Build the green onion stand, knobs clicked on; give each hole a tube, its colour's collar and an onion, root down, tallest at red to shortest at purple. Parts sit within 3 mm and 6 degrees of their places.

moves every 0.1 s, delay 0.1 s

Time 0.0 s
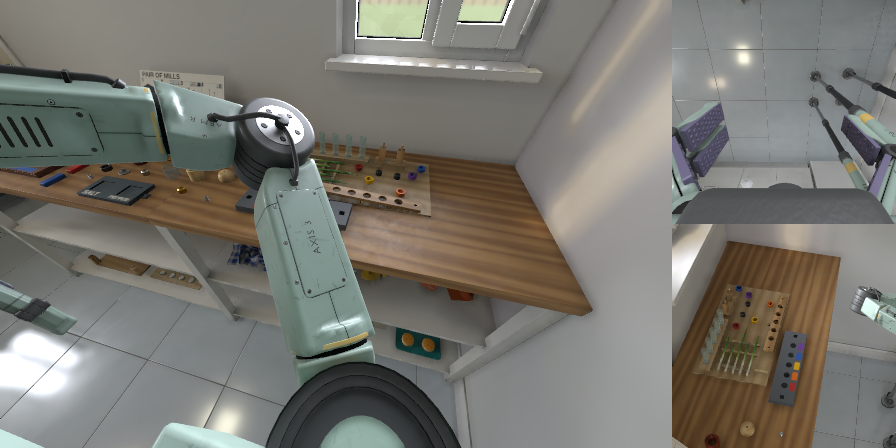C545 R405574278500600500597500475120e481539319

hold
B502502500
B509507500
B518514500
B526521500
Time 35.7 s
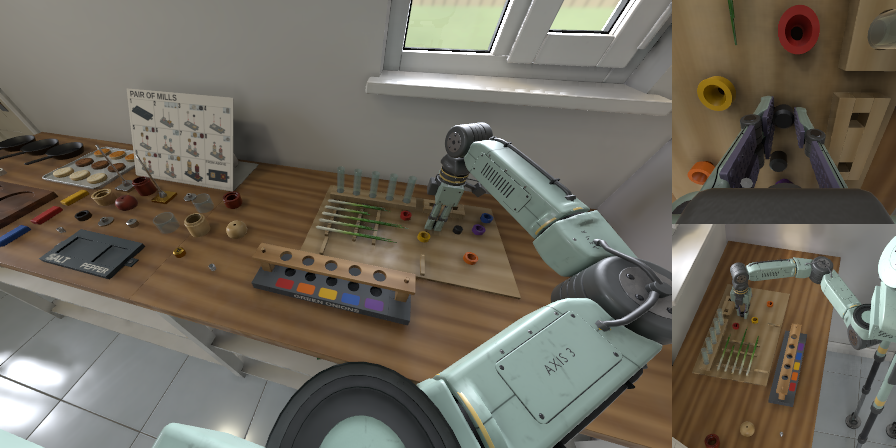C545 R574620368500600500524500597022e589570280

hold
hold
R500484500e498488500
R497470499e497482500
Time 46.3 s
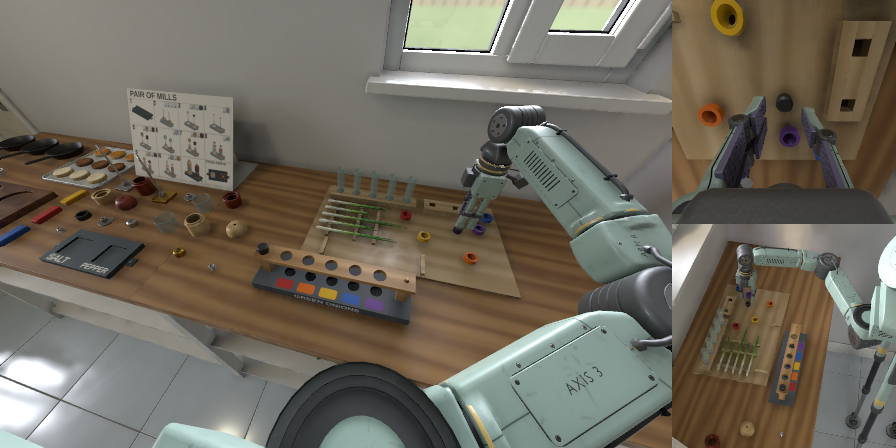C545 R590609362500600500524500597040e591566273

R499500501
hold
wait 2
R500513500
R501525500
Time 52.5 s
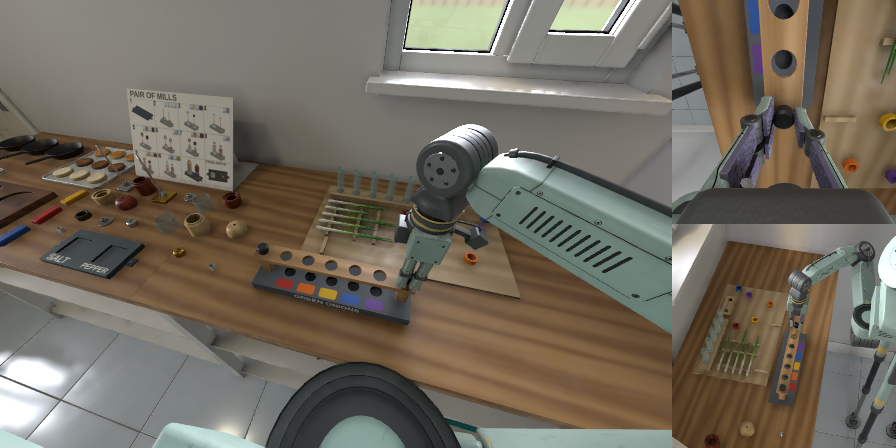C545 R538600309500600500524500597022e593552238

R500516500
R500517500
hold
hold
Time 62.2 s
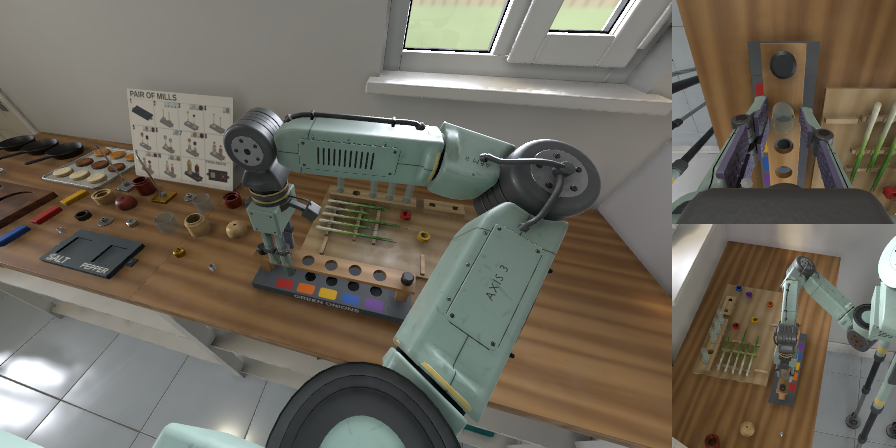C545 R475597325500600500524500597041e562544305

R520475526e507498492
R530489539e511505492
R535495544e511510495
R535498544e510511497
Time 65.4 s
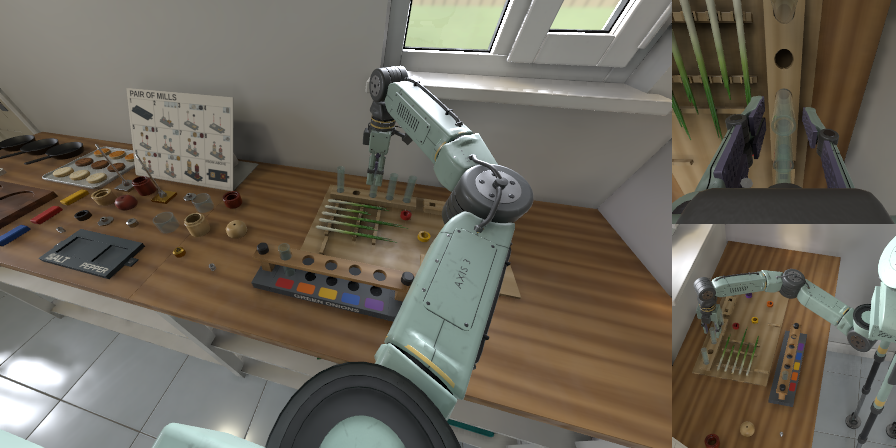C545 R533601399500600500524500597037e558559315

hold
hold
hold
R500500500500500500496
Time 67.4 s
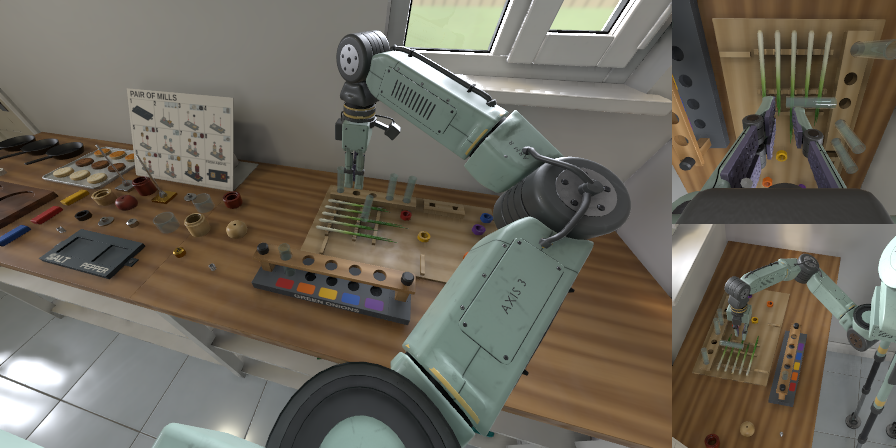C545 R514582367500600501524499597019e569549301

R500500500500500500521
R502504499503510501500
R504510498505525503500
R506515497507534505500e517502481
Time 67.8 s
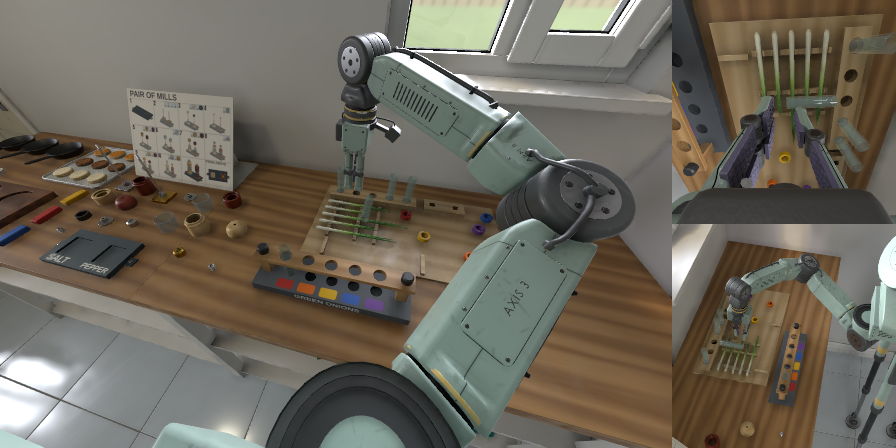C545 R515584367499600504541497591029e572550298

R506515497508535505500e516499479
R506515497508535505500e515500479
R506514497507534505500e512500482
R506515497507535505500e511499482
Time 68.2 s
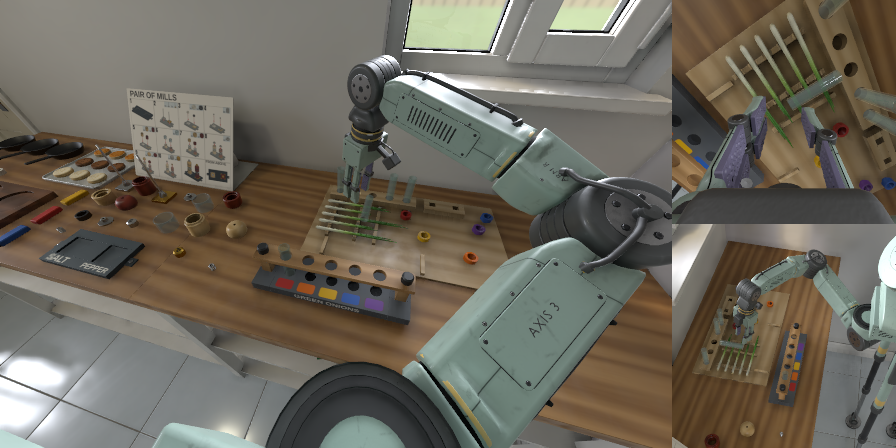C545 R517591366497599517581492559040e578550290

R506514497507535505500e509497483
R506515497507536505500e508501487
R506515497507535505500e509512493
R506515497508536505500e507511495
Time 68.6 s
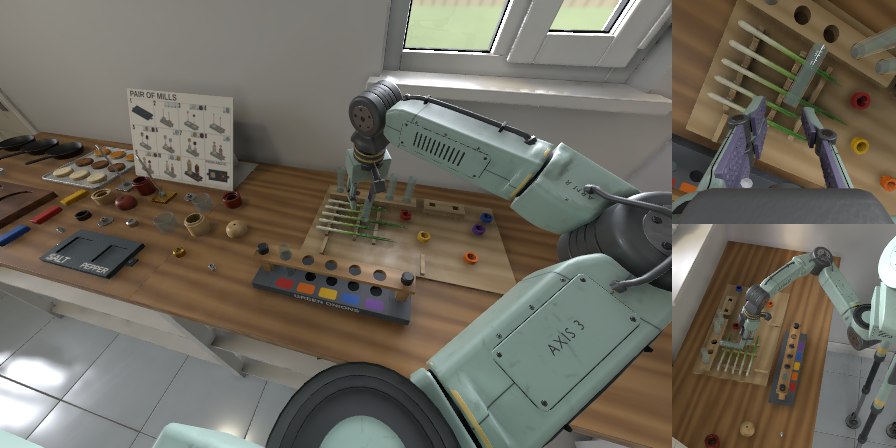C545 R520597364502596528599495510040e582551284

R506514497508535504500e504502494
R504509497505524503500e501497496
R502504499502511502500
R501501500
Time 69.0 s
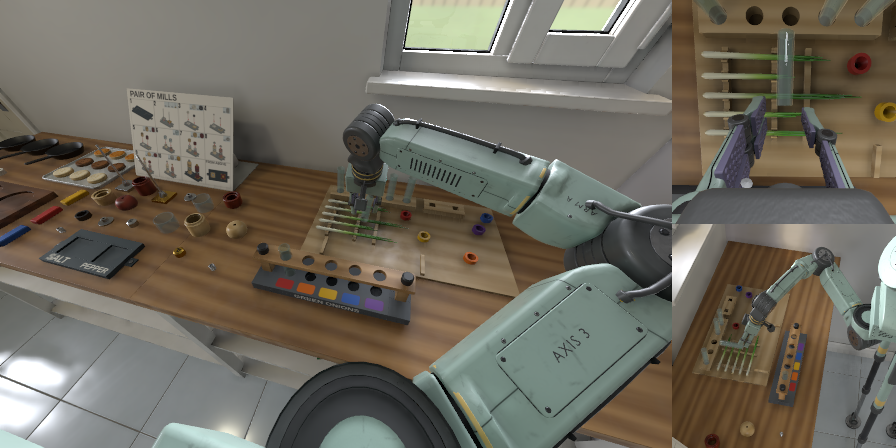C545 R522602363509594533597500474040e583552283

hold
hold
R501507506
R503516514
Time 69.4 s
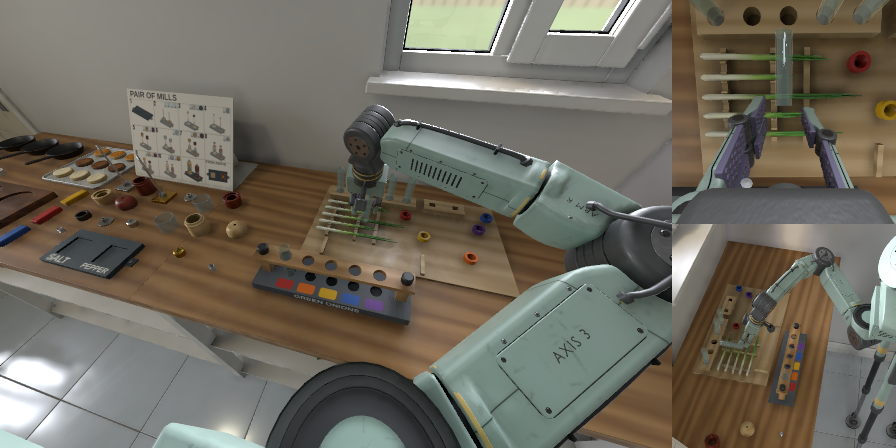C545 R522603364508594533597500474040e583553283

R503522514
R502523508
R501520502500500499500e500506503
R500516500e501505501
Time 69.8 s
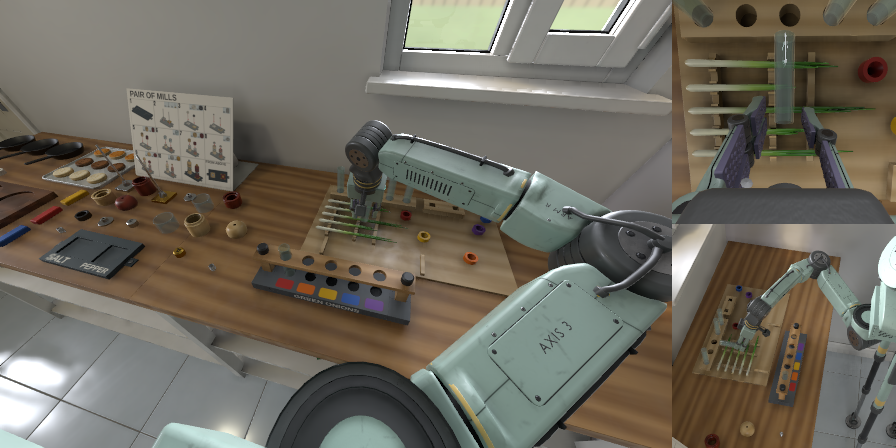C545 R523612368509594533597500474040e583557286

R500511500e501503500
hold
hold
R500500500500500500479
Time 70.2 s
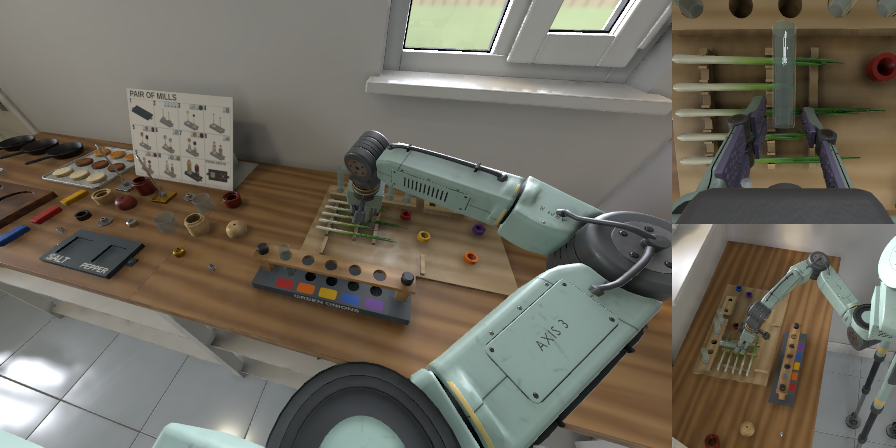C545 R523614368509594533597500474040e583557286

hold
hold
hold
hold
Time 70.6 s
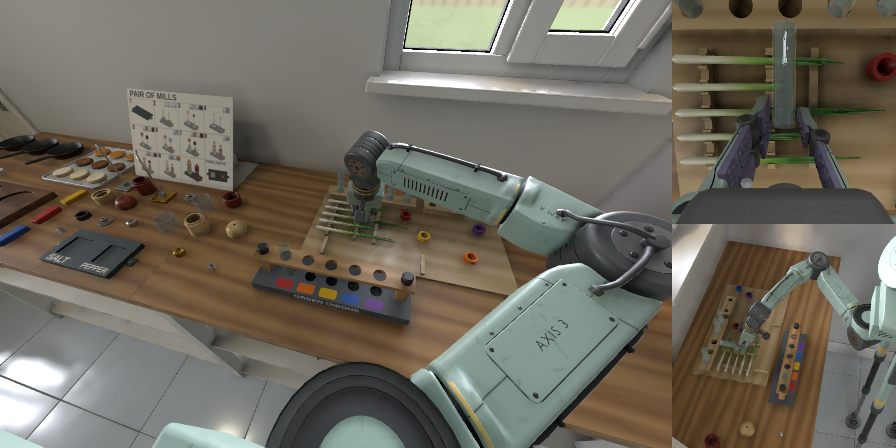C545 R523615368509594533597499474025e583557286

hold
hold
hold
R500481500
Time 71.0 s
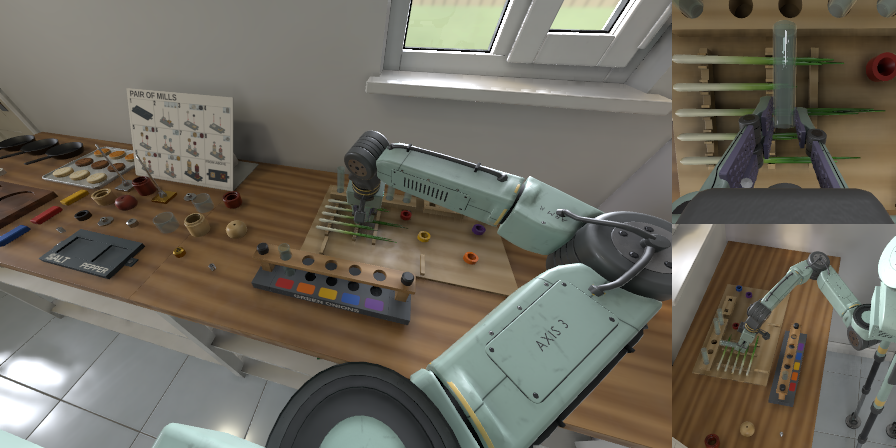C545 R523615368509594533597500474024e583557286

R498464498500501501500
R490460487498503503500e496482496
R480468476496505507500e496484496
R473474473491512515500e498493499
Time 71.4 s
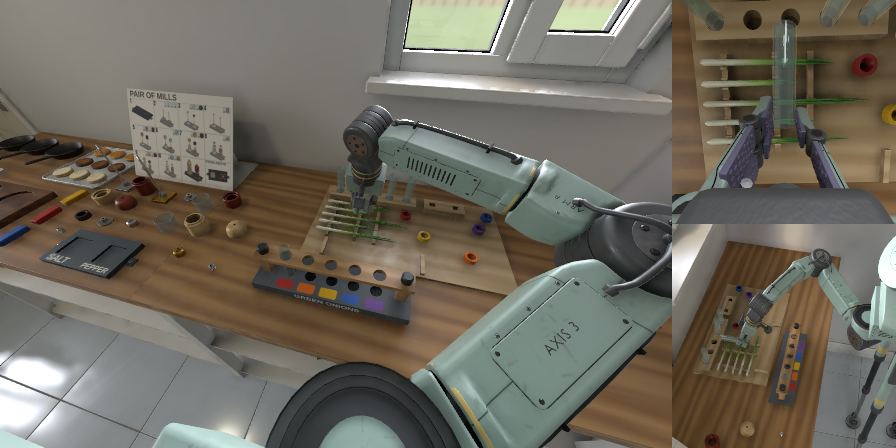C545 R519600363506595530595504471024e582551284

R471479475486518522500e500503502
R471481477484521526500
R472480477484521526500
R473479476484522527500
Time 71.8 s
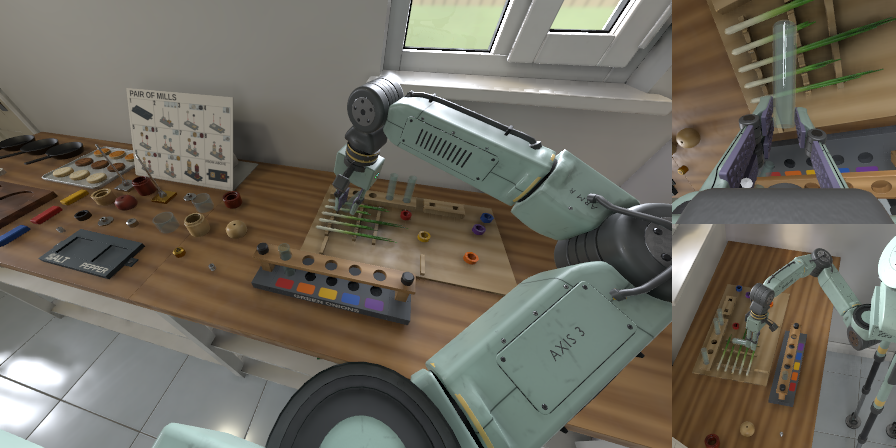C545 R507591353478597512578525443024e583554284

R475479475484522527500
R478479475484521527500e514519482
R480479474484521527500
R484482475484521527500
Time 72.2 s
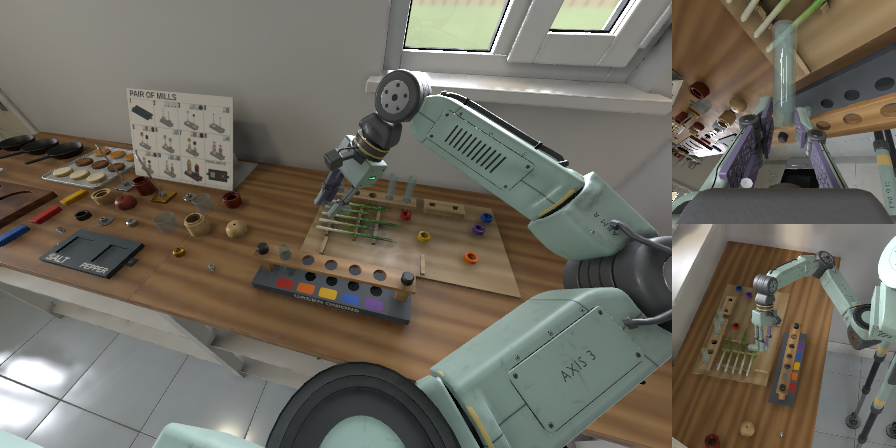C545 R497582342445584504544532416024e588561277

R487485476484522527500
R490489478484522527500
R494492479485521527500e514538457
R498497480485521527500
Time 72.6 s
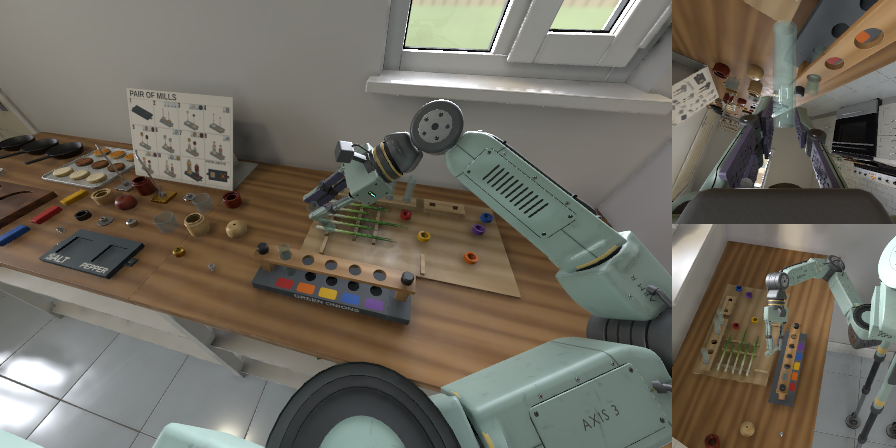C545 R493576332419558510503521402024e595575262

R499500480485520525500
R495501477488515520500
R490501474493510512500
R491501482497505506500
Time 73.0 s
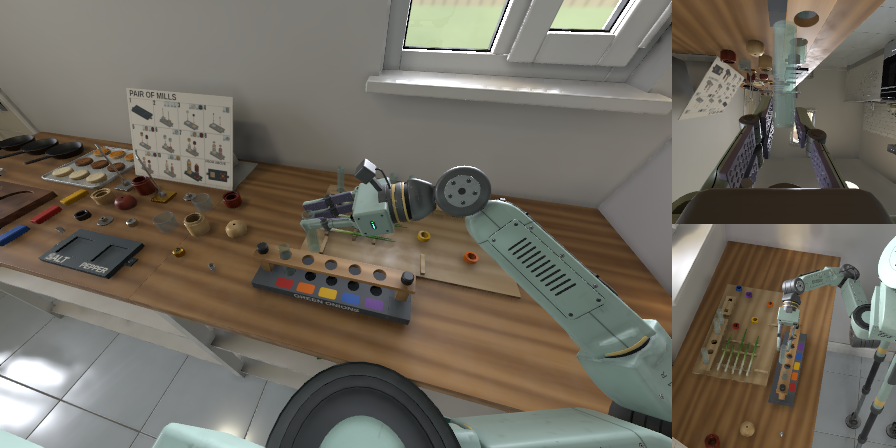C545 R490576322409536522477501403024e597589242

hold
R500501500
hold
hold
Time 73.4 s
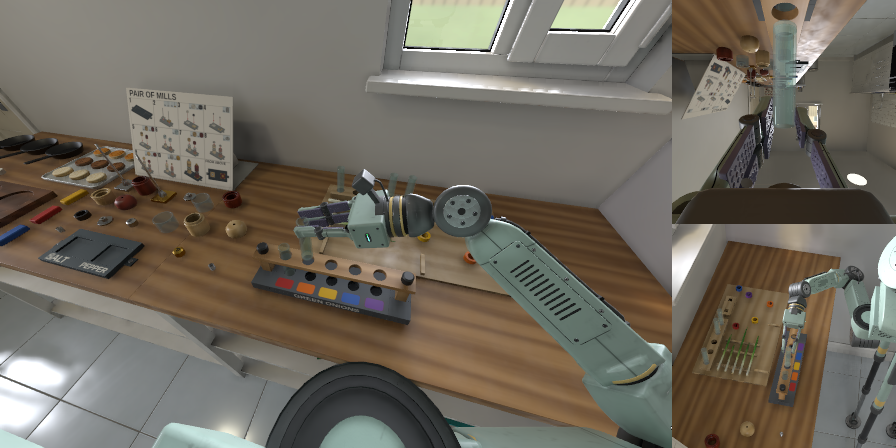C545 R489577321409534523476500403024e597590241

R501505500e500499496
R501512500
R501520500
R500527500
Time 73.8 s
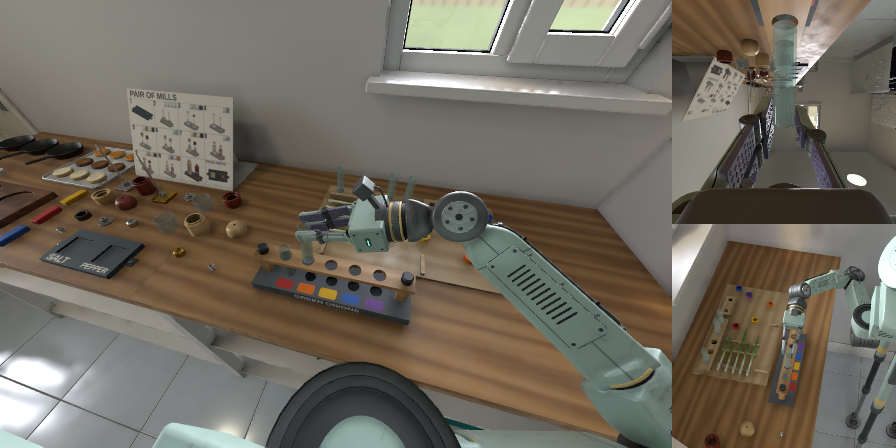C545 R490582321409534523476500403024e596592239

R500533500
R500536500
R500530500
R500521500499500499500
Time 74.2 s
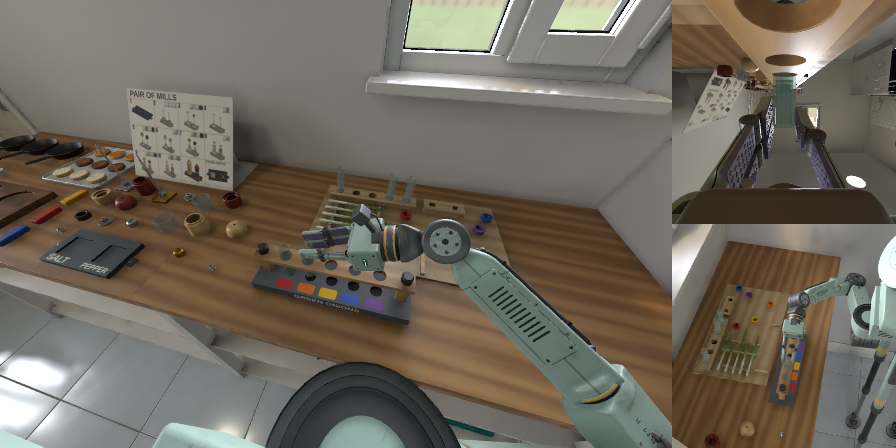C545 R490596321408533523476500403024e595601236

R500510500
hold
hold
R501500500500500500510
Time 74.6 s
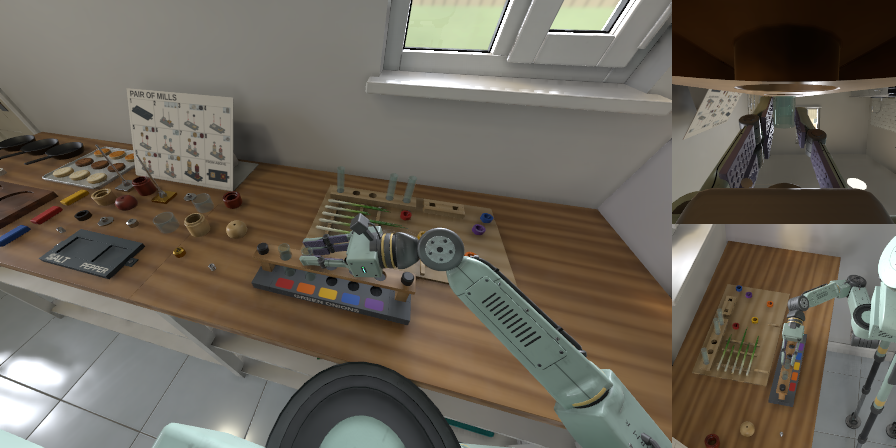C545 R490598321409534522476500403024e594602235

hold
R500500500
hold
R500498500
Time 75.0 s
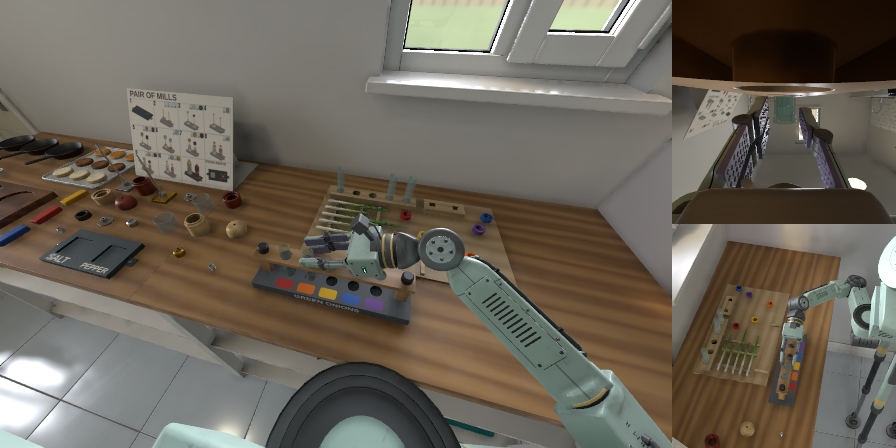C545 R490598321409534522476500403034e594602235

R500488500
R500478500500500500510e504484505
R500473500
R500471502
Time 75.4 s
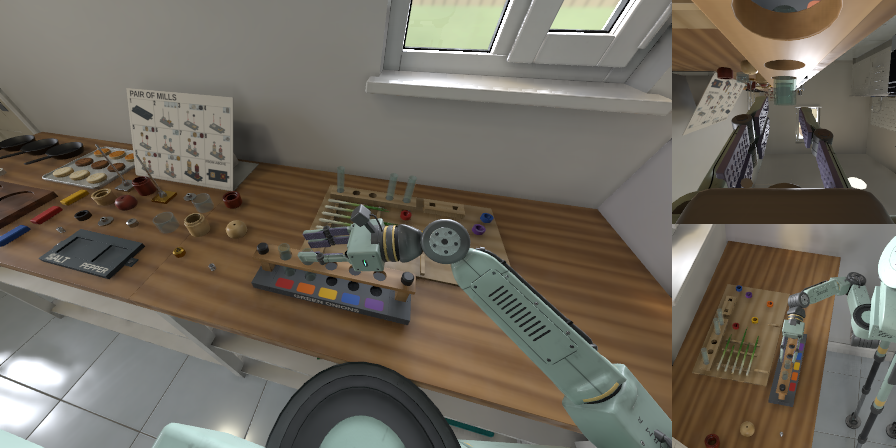C545 R490590321409535522476500403039e596596237

R501465510
R503461520502499499500
R504470527512494492500
R505485529522489484500e499478540
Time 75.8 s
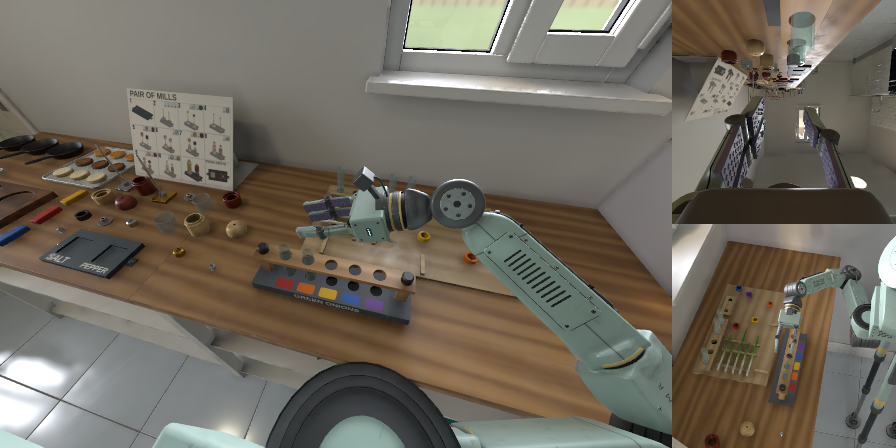C545 R491577327409536522478503403044e597589244

R505494526527485480500e497481538
R504497524528483479500e495483537
R504500523527482480500e493486535
R504501524525481480500e491484535
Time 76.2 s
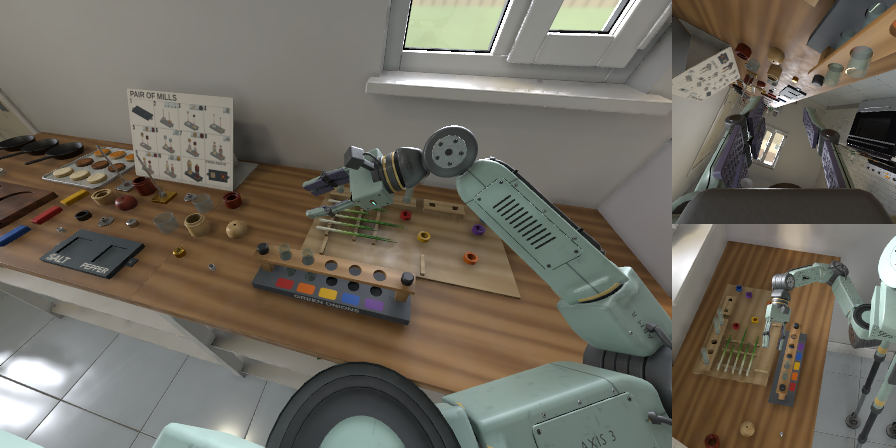C545 R493575339419555519511547412044e595580265

R505502525524479480500e490485534
R505503527524478480500e488486534
R505504529523476481500e486487534
R505505531521475481500
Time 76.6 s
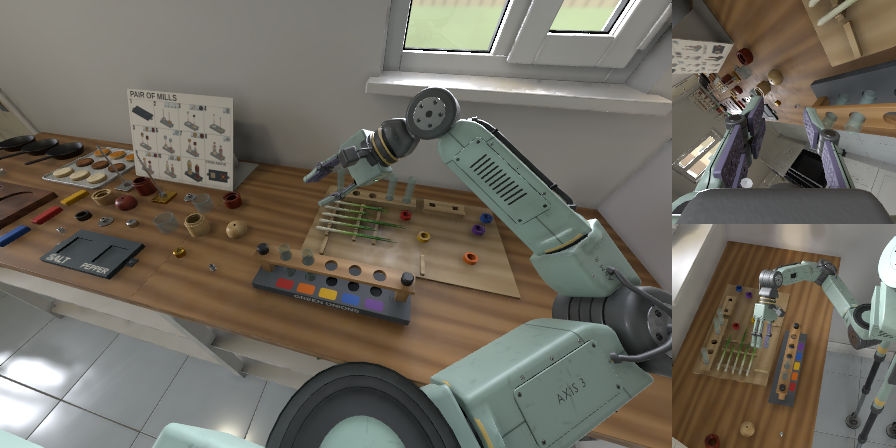C545 R495576350431571516552564443044e590574279

R506507532519474481500
R506508533518473481500
R506508534517472482500
R506507534516471482500e476485531
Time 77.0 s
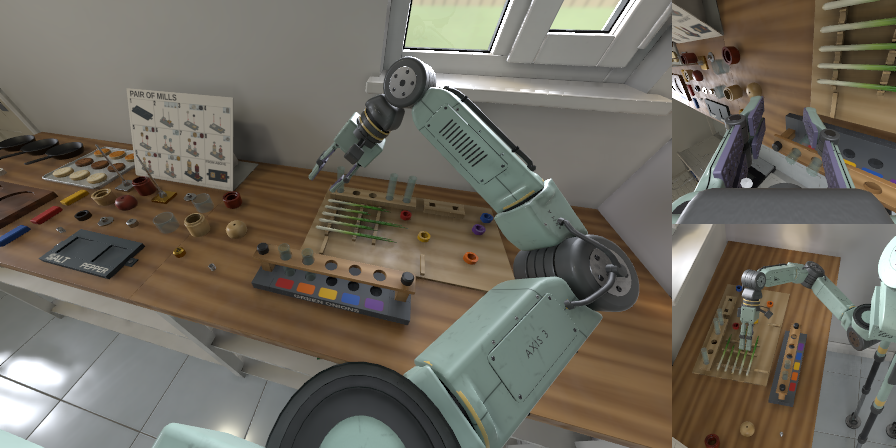C545 R497578364446584512583555487044e580570295

R506508533514470482500e476484527
R506507532513468482500e473485528
R506507530511468483500e473488525
R506507529510467484500e472488524
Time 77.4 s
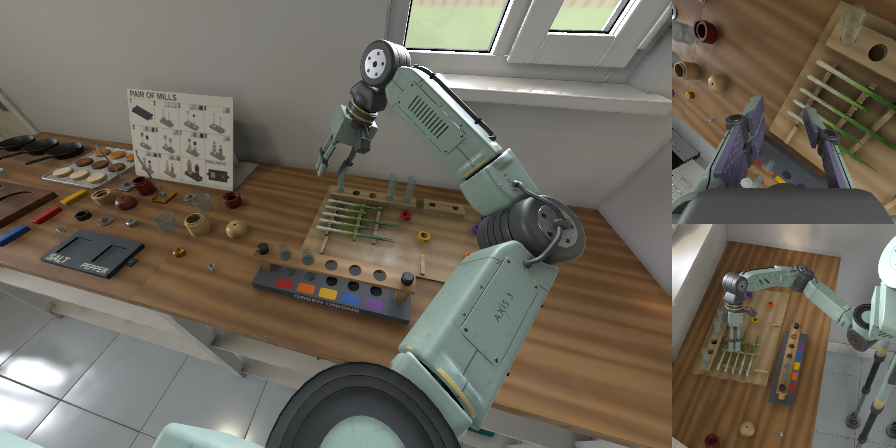C545 R500581378464593507588531537044e569564307

R506507527508467484500e472487521
R505507526507466484500e470488521
R504507524505466485500e470481517
R505507523503466485500e470479514
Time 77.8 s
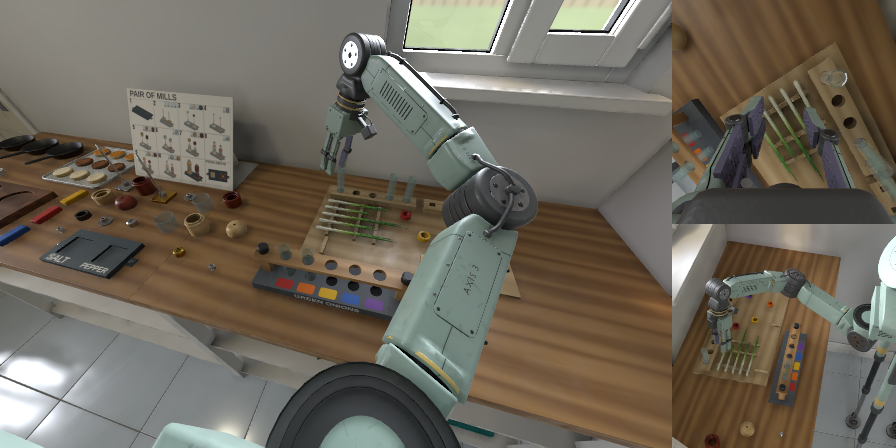C545 R502584389483598503563509578044e556558316

R506506521501466486500e469485514
R505507522500467487500e467493516
R506513530500479491500e467501516
R506517534e469506516
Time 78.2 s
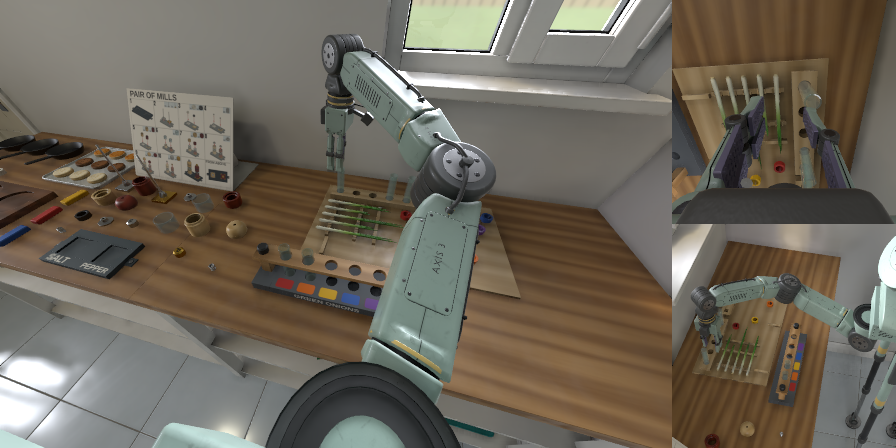C545 R504587399500600499525501597044e542554322

R504514524
R502506509501500500500
hold
hold
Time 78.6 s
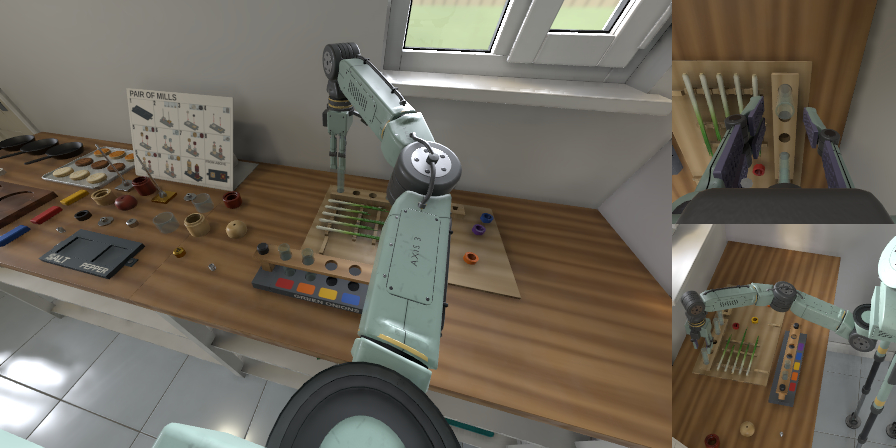C545 R505591405500600499524501597044e537556325

R500501501
hold
R501506500
R502518500
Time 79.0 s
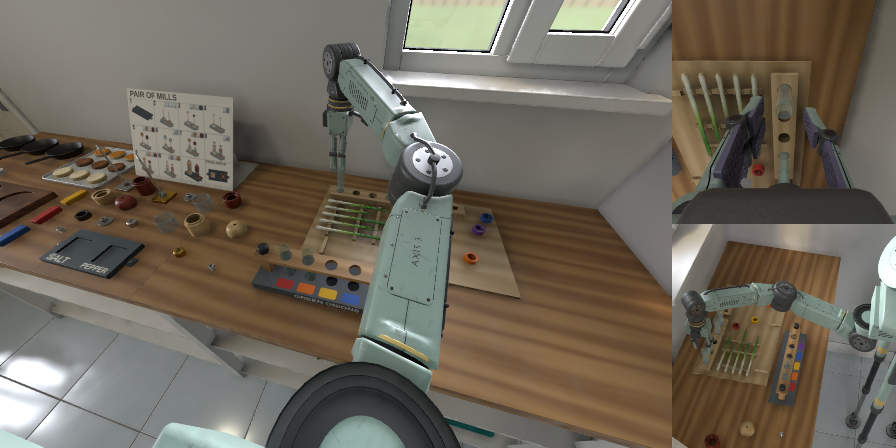C545 R505592405500600500524500597044e537556325

R502525501
R501523501
R500514500
hold
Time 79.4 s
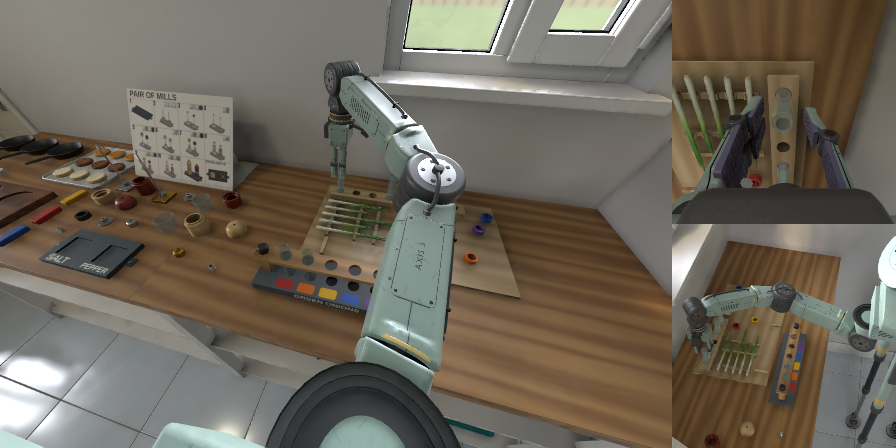C545 R506600405500600500524500597044e540561325

hold
R500500500
R500500500500500500475
hold
hold
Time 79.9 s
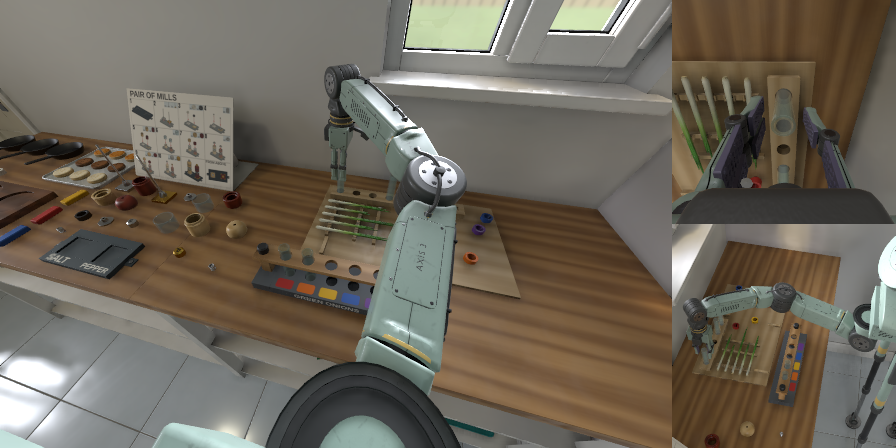C545 R506601405500600500524500597042e541561325

hold
hold
hold
hold
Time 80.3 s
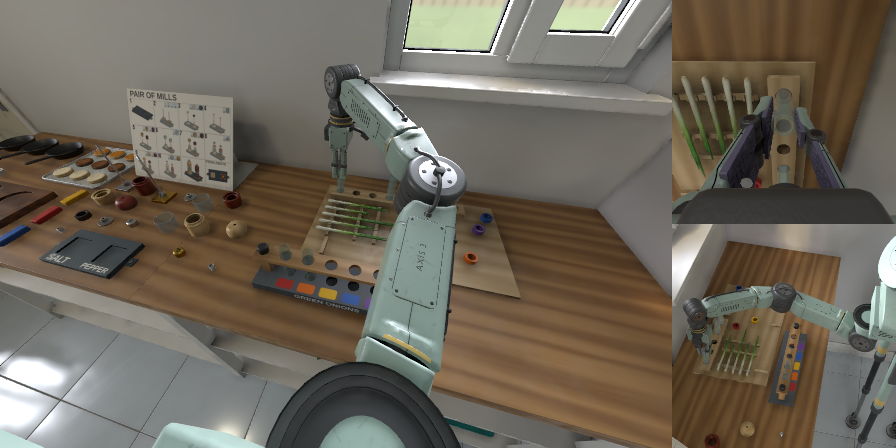C545 R506601405500600500524500597023e541561325

hold
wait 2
R500482500e494488499
R500465497e491479498
R498463480e510481490
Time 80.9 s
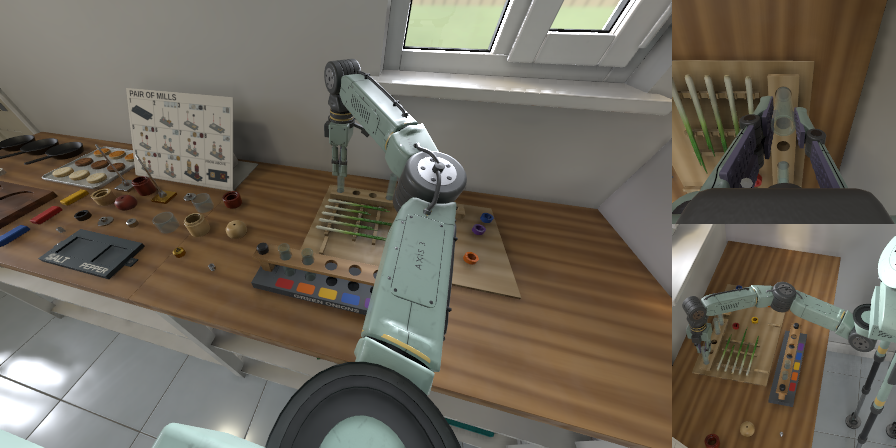C545 R506593405500600500524500597023e539557324

R496475461e531489483
R497484451e540493477
R497489449e536495477
R496490447e533494476
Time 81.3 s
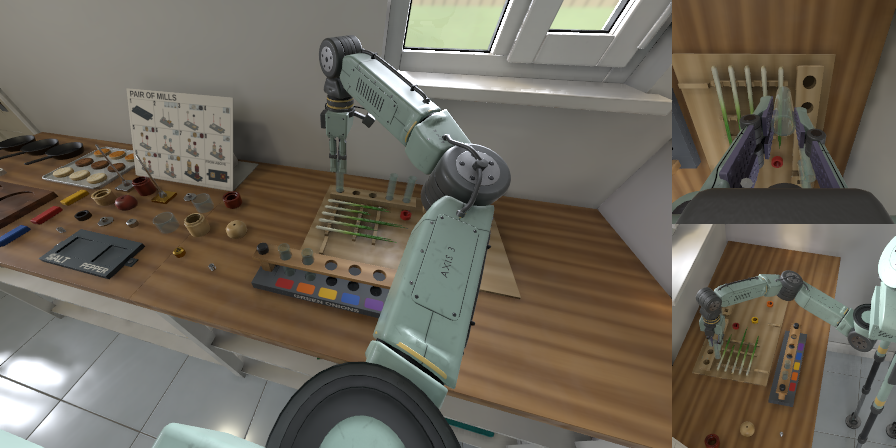C545 R505585387501600501524499597023e553553316

R496490446e529484472
R496491447e526482471
R496492446e524488473
R496492447e521493476
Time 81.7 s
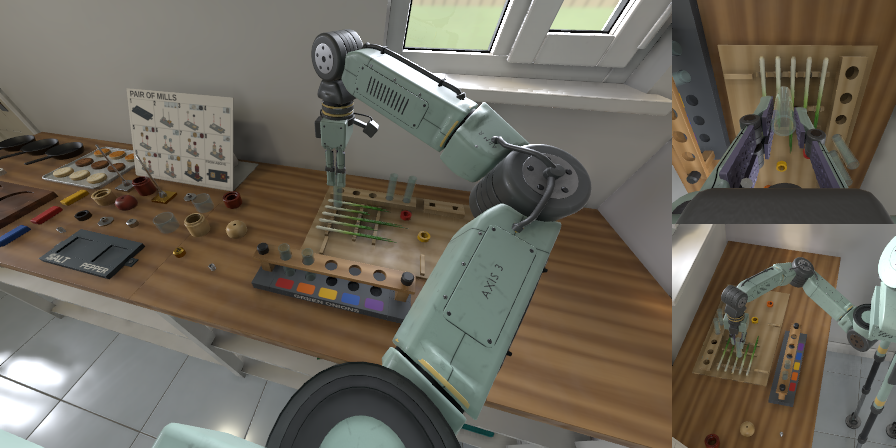C545 R503582364501600501524499597023e565547304

R496493447e519494476
R496492448e517494477
R496493446e516495477
R496494446e515496477
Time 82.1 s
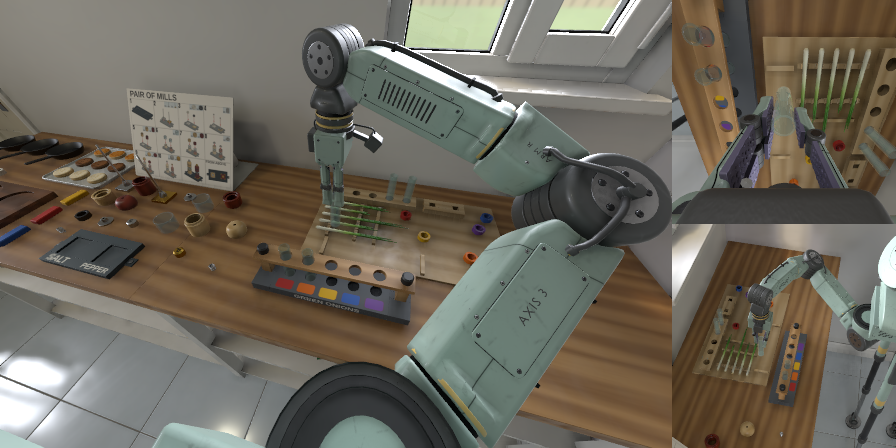C545 R501578342501600501524499597023e573544294

R496495447e513496477
R496499450e512497479
R497503455e511499482
R498504472
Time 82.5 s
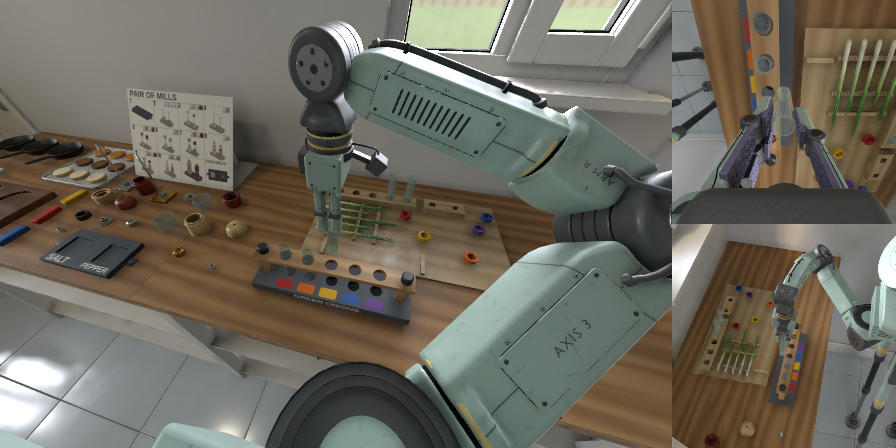C545 R500578321501600501524499597023e578543285

hold
hold
R500500500
R500500499500499500500
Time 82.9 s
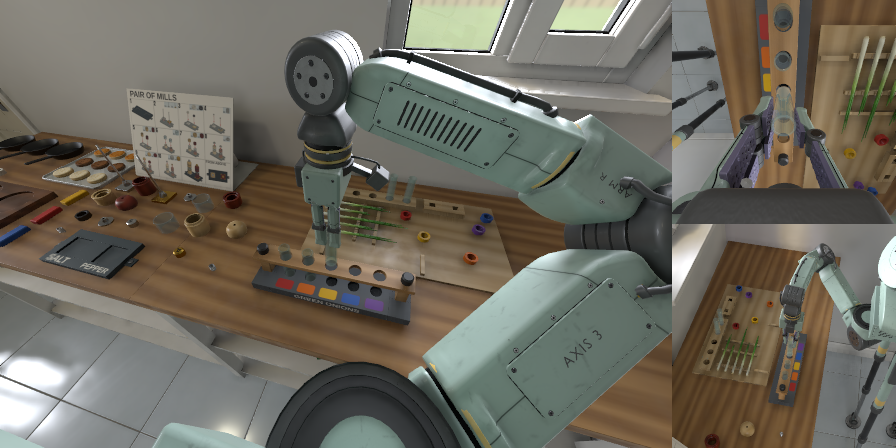C545 R500578319500600500524500597023e579543284

R500505500
R500512501
R500521500
R500528500e505511500
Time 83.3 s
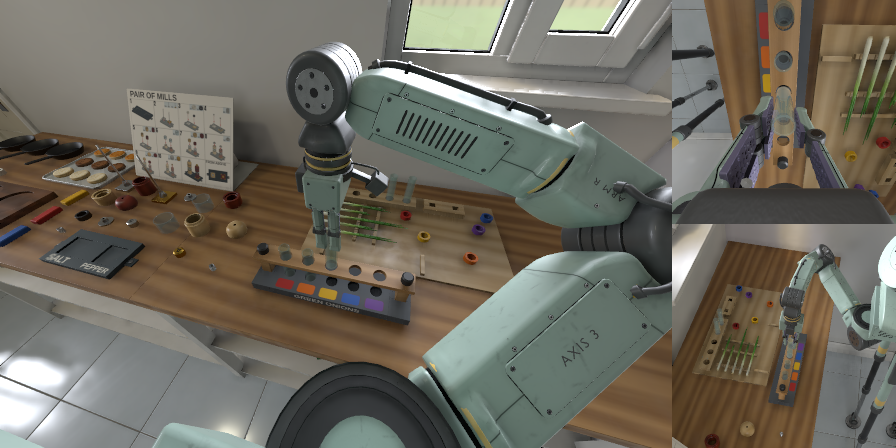C545 R500583319501600500524500597023e580546284

R500535500e506513499
R500537500
R500530500
R500519500
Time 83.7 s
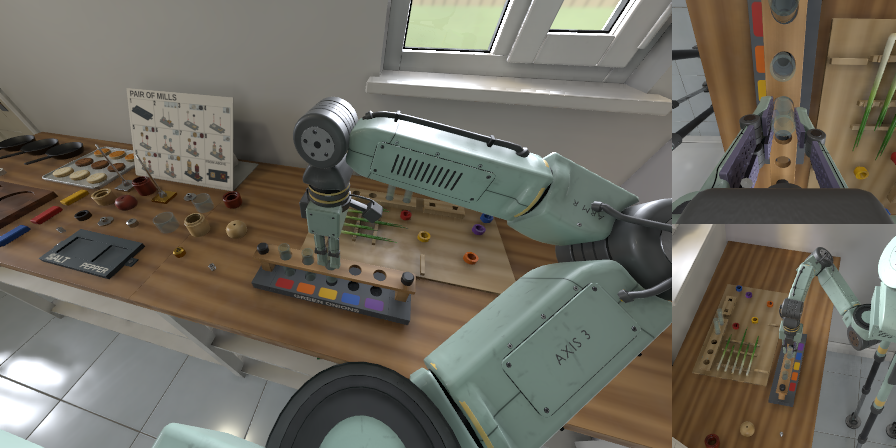C545 R500597319501600500523500597023e582552285

R500509500
hold
R500500500
hold
R500500500500500500511
